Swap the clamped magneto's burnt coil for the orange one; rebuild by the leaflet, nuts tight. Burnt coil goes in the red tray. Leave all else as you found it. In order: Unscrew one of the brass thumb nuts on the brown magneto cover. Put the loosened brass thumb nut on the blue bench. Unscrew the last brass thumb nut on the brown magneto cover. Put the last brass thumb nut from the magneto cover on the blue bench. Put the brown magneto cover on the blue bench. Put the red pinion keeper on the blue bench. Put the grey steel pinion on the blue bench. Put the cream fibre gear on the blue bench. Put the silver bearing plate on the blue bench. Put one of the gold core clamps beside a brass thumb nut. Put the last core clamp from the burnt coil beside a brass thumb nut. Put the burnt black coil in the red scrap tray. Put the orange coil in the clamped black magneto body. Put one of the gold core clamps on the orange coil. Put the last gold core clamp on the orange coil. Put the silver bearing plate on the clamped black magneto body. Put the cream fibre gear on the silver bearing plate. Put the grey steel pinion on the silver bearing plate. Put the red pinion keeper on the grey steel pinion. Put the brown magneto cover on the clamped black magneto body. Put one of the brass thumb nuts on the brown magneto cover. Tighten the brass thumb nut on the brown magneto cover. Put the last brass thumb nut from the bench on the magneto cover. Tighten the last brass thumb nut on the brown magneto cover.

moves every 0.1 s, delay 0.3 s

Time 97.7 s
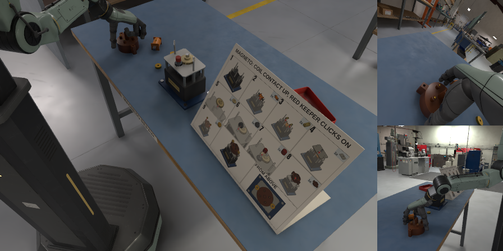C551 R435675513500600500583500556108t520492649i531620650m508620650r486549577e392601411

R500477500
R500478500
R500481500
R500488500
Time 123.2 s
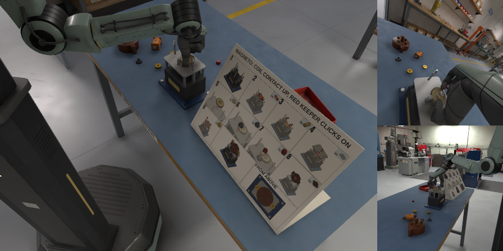C551 R499652447500600500518500598018t522530629i523582630m508552589r486549580e414598409

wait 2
R500501500t500502499i500498500
Rt500505499i500495500
Rt500505500
Ri501496500
R500500500i501496500
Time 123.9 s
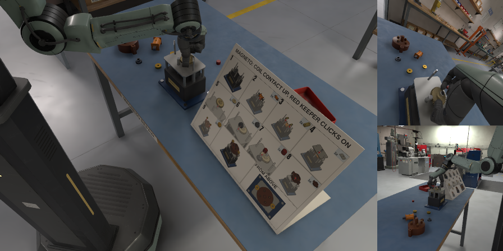C551 R500652447500600500518500598016t522531629i523581630m508552589r486549580e413598409

Rt500501500i500496501
Rt500502500i500496501
Rt500503500i500495501
Rt500500499i500499499
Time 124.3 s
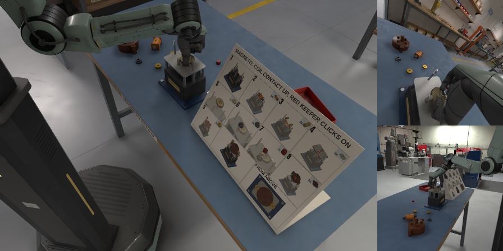C551 R500652447500600500518500598009t522536629i524576630m508552589r486549580e413598409

Rt500502498i500498498m500500498r500500498
Rt501504497i501496497m500500496r500500496
hold
Rt501505499i501495499m500500496r500500496
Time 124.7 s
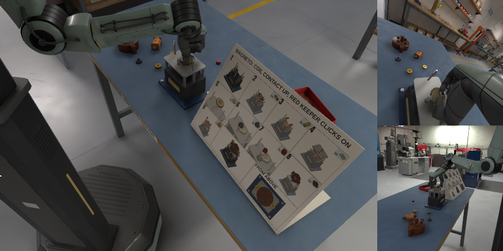C551 R500652448500600500518500598007t522537629i524573630m508552589r486549580e413598409

Rt500505499m500500496r500500497
Rm500500496r500500497
Ri501494498m500500496r500501497
Rm500500496r500501497
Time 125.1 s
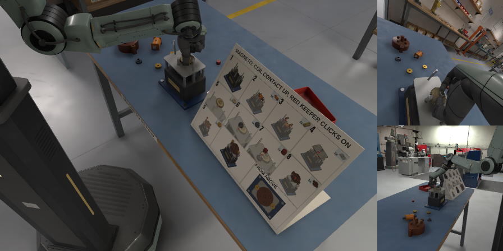C551 R500652447500600500518500598006t522537628i524573630m508552584r486549575e413598409

hold
Rm500501497r500501497
hold
R500500500
